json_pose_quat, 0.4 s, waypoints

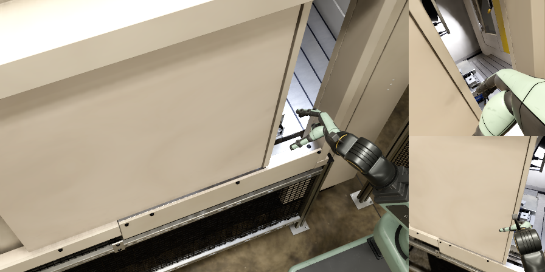R 343 -366 257, 66 -43 -62, -61 -79 -10, 96, tips 15 -12 123, 24 105 124, 6 106 125, -10 40 66. Camera 921 279 1757, -19 -43 -88, -93 38 2
{"arm": {"position": [0.343, -0.366, 0.257], "rotation": [0.098, 0.844, -0.309, 0.426], "gripper": 0.096, "thumb": [0.015, -0.012, 0.123], "index": [0.024, 0.105, 0.124], "middle": [0.006, 0.106, 0.125], "ring": [-0.010, 0.040, 0.066]}}

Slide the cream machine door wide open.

{"arm": {"position": [0.307, -0.444, 0.246], "rotation": [0.158, 0.838, -0.346, 0.390], "index": [0.023, 0.106, 0.124]}}
